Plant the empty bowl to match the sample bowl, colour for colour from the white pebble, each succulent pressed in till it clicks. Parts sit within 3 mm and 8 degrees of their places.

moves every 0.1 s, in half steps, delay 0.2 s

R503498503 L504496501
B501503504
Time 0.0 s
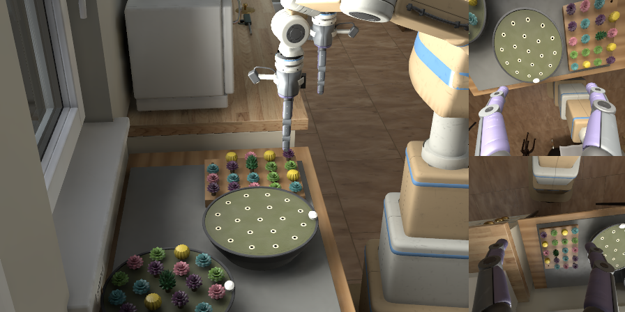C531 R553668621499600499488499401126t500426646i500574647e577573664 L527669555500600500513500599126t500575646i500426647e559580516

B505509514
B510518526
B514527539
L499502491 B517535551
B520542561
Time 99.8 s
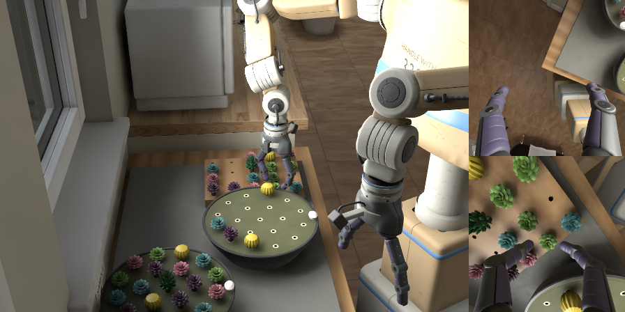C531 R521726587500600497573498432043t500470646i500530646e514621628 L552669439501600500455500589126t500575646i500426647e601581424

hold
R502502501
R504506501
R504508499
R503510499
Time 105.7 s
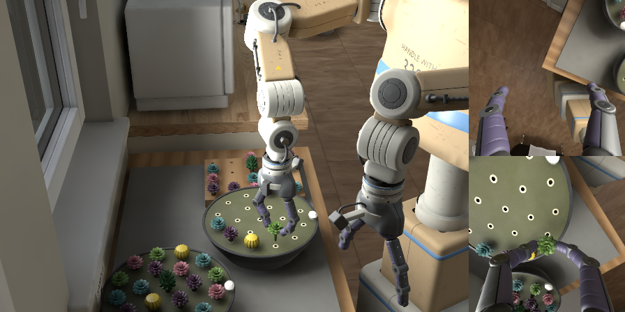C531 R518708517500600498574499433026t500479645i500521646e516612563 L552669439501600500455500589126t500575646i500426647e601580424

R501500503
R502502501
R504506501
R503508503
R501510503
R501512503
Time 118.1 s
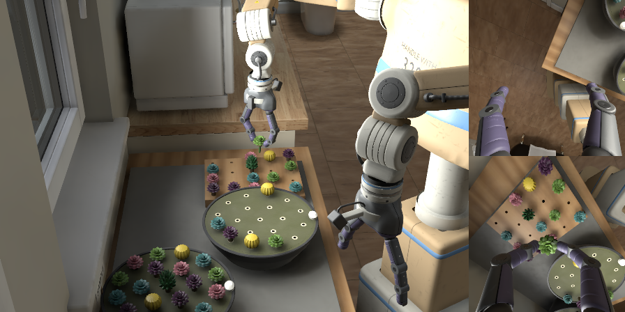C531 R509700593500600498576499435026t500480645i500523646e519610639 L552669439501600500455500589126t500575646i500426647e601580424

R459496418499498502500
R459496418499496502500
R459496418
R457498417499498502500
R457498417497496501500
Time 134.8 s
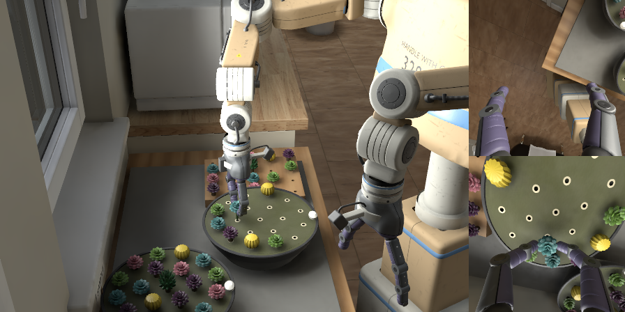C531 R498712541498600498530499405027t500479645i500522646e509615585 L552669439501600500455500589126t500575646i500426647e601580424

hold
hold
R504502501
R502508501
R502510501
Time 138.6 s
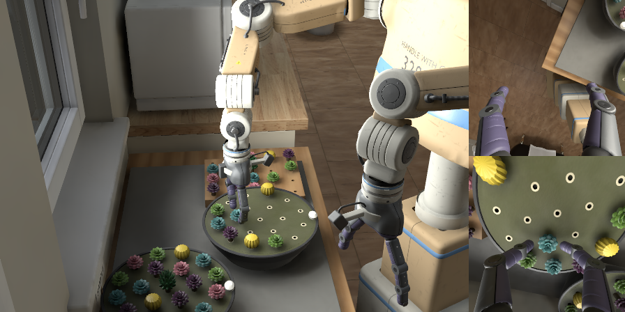C531 R497713541498600498530499405043t500470646i500530646e509616585 L552669439501600500455500589126t500575646i500426647e601580424

R514460547500494500500
R521478578501490498500
R527492593501488498500e497488581
R526498595501486498500e503488581
R528498595501484498500
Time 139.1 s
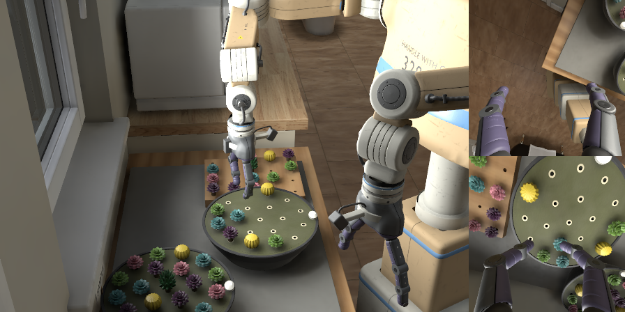C531 R501705556498600498537499407043t500470646i500530646e507610602 L552669439501600500455500589126t500575646i500426647e601580424

R528496595500484500500
R528498595502482501500
R527498597503480499500
R528498595501482498500
R527498593501482498500
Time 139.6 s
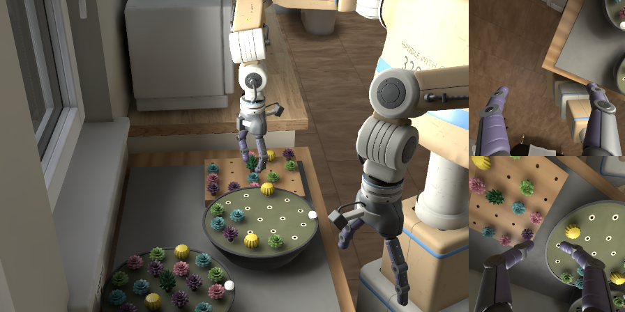C531 R508705582499600498552499415043t500470646i500530646e513609628 L552669439501600500455500589126t500575646i500426647e601580424

R527498593502482501500
R528498595502482501500
R528496595501484498500
R527498593500486500500
R528508589502486501500
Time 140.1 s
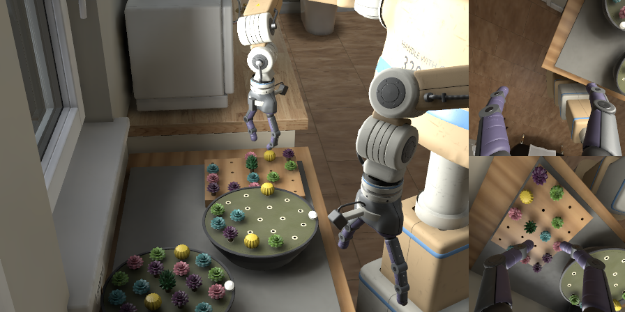C531 R515705609500600497566498425043t500470646i500530646e531610653 L552669440501600500455500589126t500575646i500426647e601580424

R528522583502486501500
R519544552500490500500
R508564526502494501500
R501562509502496501500
R501552503
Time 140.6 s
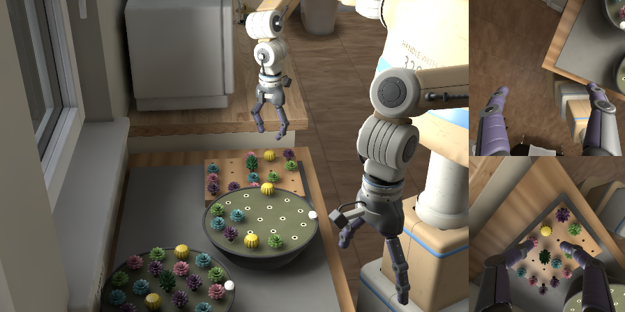C531 R520715626500600498573498432043t500470646i500530646e543612662 L553669440501600500455500589126t500575646i500426647e600580424

R504536499
R504522499
hold
R503500499
hold
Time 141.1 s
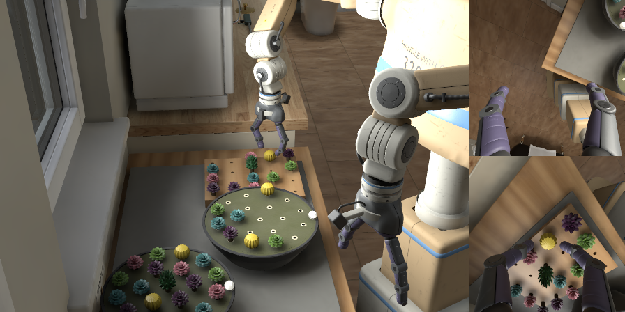C531 R520725627500600498574498432043t500470646i500530646e538614658 L552669440501600500455500589126t500575646i500426647e601580424

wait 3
R503496499
R501496496
hold
R503496497
hold
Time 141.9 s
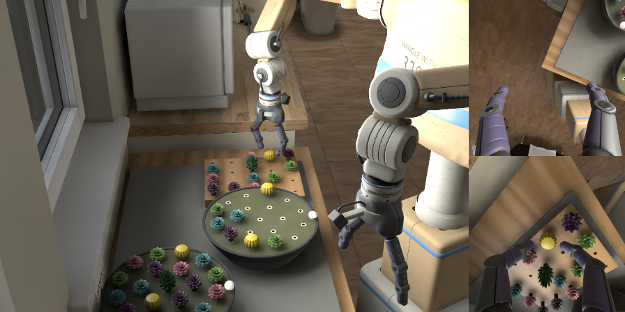C531 R520725626500600498574498432043t500470646i500530646e538614658 L552669439501600500455500589126t500575646i500426647e600580424

hold
R503502499
R504508499
R504510499
R504512501
R503510499
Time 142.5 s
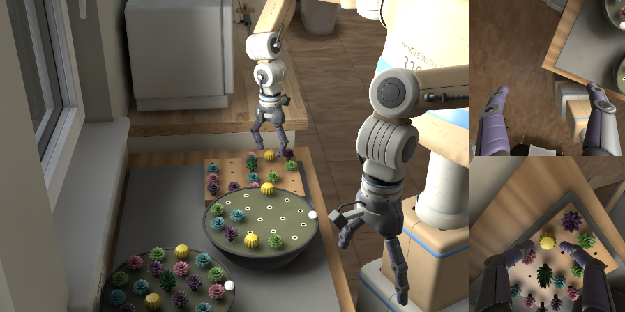C531 R520726626500600498574498432043t500470646i500530646e537614657 L552669439501600500455500589126t500575646i500426647e600580424

R503508499
hold
hold
hold
Rt500504500i500495500
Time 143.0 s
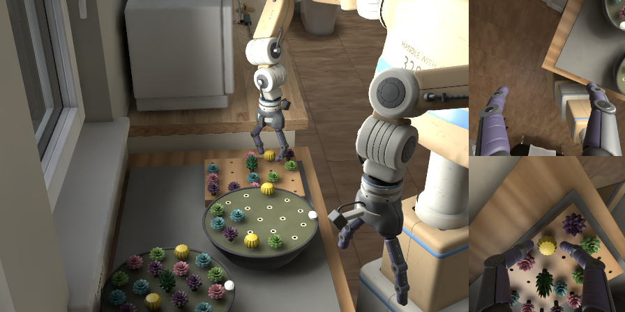C531 R520729626500600498574498432043t500470646i500530646e535615656 L552669440501600500455500589126t500575646i500426647e601580424

R503498499
Rt500504500
Rt500504500i500495500
Rt500504500i500495500
Rt500504500
Rt500504499i500493498
Rt500514495i500479492
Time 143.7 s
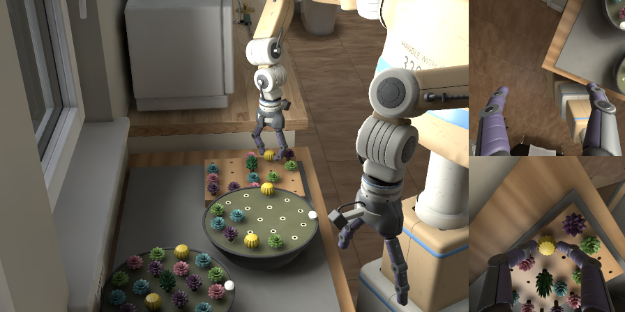C531 R520729626500600498574498432031t500476646i500523647e535615656 L552669440501600500455500589126t500575646i500426647e600580424

Rt500522491i500466484
Rt500524489i500464482
Rt500525489i500464482
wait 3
R503486499
R504472499
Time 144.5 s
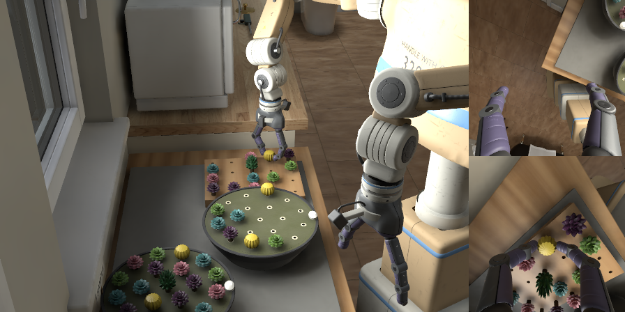C531 R520729626500600498574498432027t500478645i500521646e535615656 L552669440501600500455500589126t500575646i500426647e600580424

R504458501
R504448499
R503434497500498500500
R501422492500496500500
R499418477501494498500
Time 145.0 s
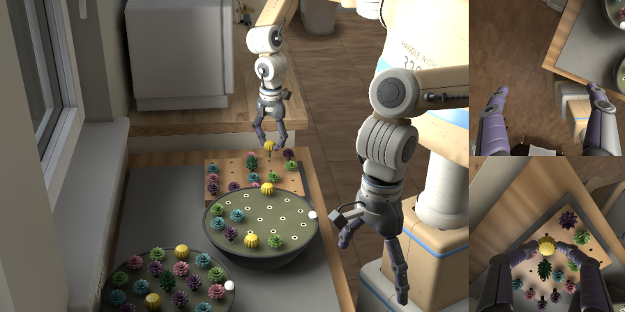C531 R520717626499600497574499433027t500478645i500521646e542612661 L552669440501600500455500589126t500575646i500426647e601580424

R496422459501492498500
R491438436503490499500
R487460418503490499500
R487480410501490498500
R488492406500488500500
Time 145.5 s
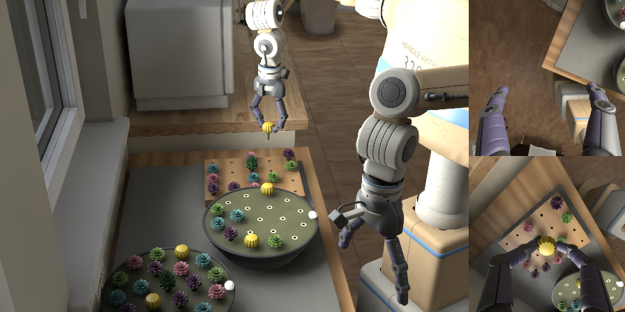C531 R518700613500600498579499439027t500478645i500521646e536610657 L552669439501600500455500589126t500575646i500426647e600580424

R488498406500488500500
R490498406500488500500e430494410
R488498406500486500500e439488409
R486496405498486499500e449490406
R488494408498488499500e459484405
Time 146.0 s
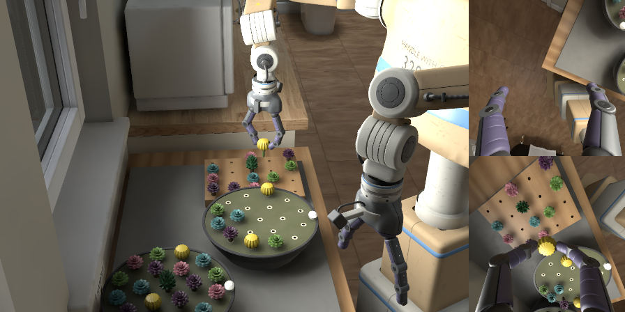C531 R513700586500600498586499449027t500478645i500521646e516608633 L552669439501600500455500589126t500575646i500426647e601580424

R488494406500488500500e465484400
R488498408499488502500e474494403
R488496408499488502500e484498407
R487494410499488502500
R487496410500488500500
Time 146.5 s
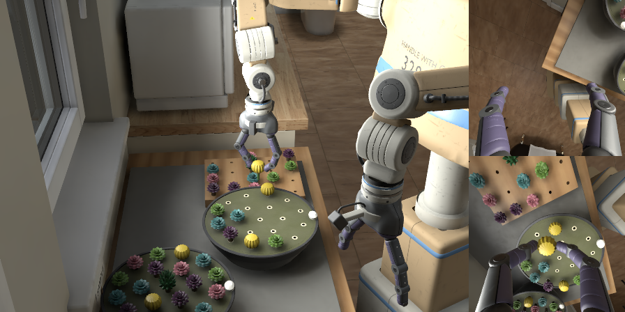C531 R508699558501600499592499460027t500478645i500521646e507606606 L552669439501600500455500589126t500575646i500426647e601580424

R488494408498490499500
R488496408497492501500
R489502417499492502500
R490508432499494502500
R493522456497496501500
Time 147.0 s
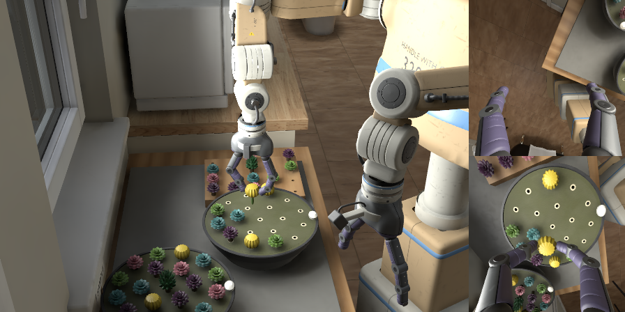C531 R505699535502600499595498468027t500478645i500521646e509607582 L552669439501600500455500589126t500575646i500426647e601580424

R498532480
R501530496499498502500
R501520503
hold
R501500503
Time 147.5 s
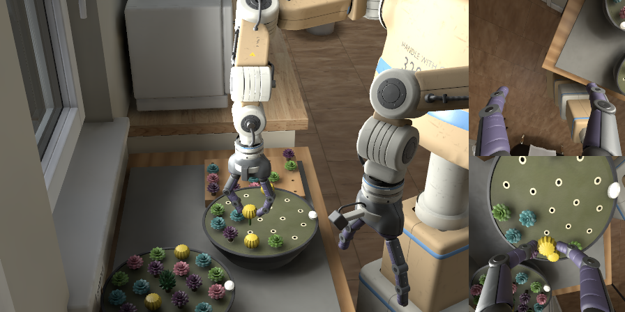C531 R504707529501600499595499470027t500478645i500521646e511612575 L552669439501600500455500589126t500575646i500426647e601580424

hold
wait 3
R503498505
hold
R503498505
hold
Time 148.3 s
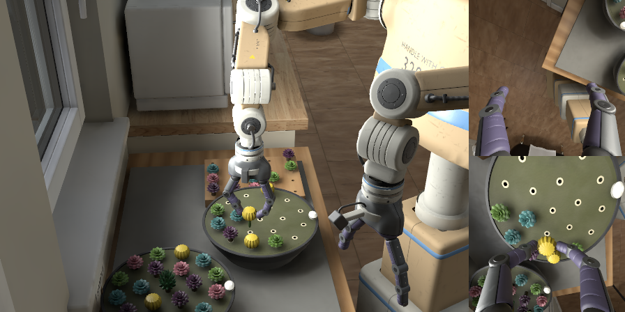C531 R504707529501600499595499470027t500478645i500521646e511612575 L552669439501600500455500589126t500575646i500426647e601580424

hold
hold
R502500501
R502502501
R503506503
R503510503
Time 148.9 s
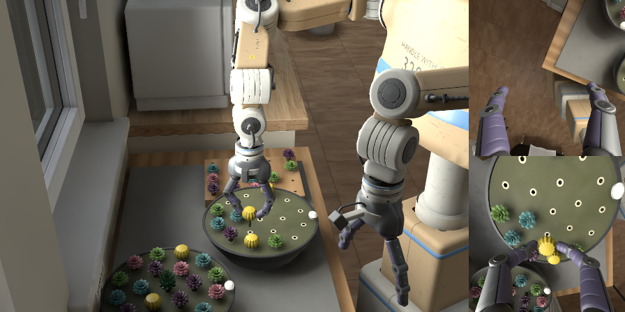C531 R504707529501600499595499470027t500478645i500521646e511612575 L552669439501600500455500589126t500575646i500426647e601580424

R504510501
R502510501
R501510503
R501510503
hold
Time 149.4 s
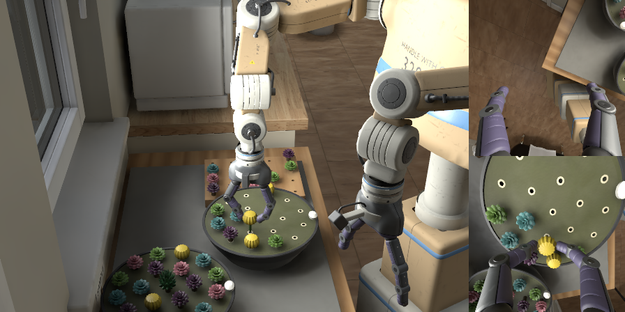C531 R504711529501600499595499470027t500478645i500521646e511615574 L552669439501600500455500589126t500575646i500426647e601580424

hold
hold
R501502503
R502508501
R502510501
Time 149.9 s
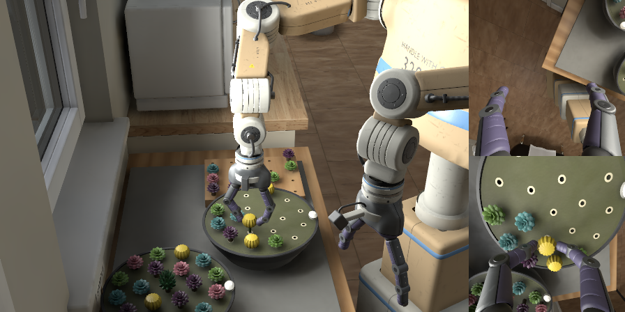C531 R504713529501600499595499470027t500478645i500521646e512616574 L552669439501600500455500589126t500575646i500426647e601580424

R503508503
R503508503
R501508503
R501506503
R501504503
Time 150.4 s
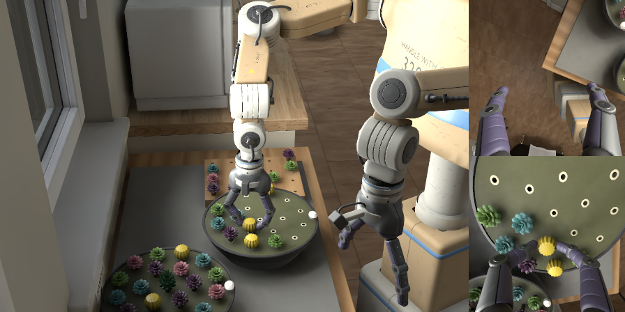C531 R504716529501600499595499470027t500478645i500521646e512618574 L552669439501600500455500589126t500575646i500426647e601580424

R501506503
R501506503
hold
hold
hold
R501500503
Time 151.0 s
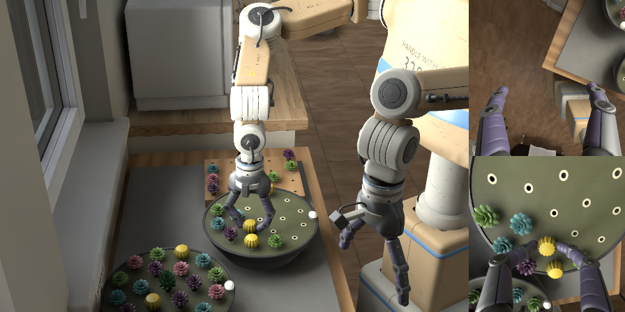C531 R504716529501600499595499470026t500478645i500522646e512618573 L553669439501600500455500589126t500575646i500426647e601580424

R501496503
R501494503
hold
R501494503
hold
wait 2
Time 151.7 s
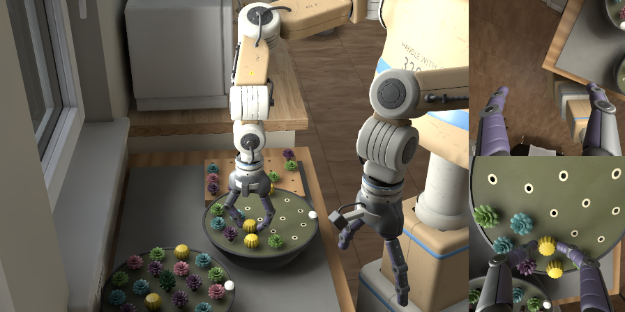C531 R504716529501600499595499470027t500478645i500522646e512618574 L552669439501600500455500589126t500575646i500426647e601580424

hold
Rt500513496i500480493
Rt500499500i500499500
Rt500498500i500502500
Rt500496500i500504500
Rt500495500i500505500
Rt500495501i500505500
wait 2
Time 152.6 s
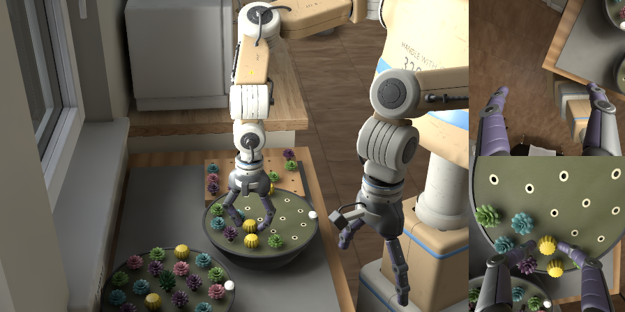C531 R504716529501600499595499470038t500473645i500527647e512618574 L552669439501600500455500589126t500575646i500426647e601580424

hold
hold
R504482501
R503466503
R504454508e494466506
R506448514500502500500
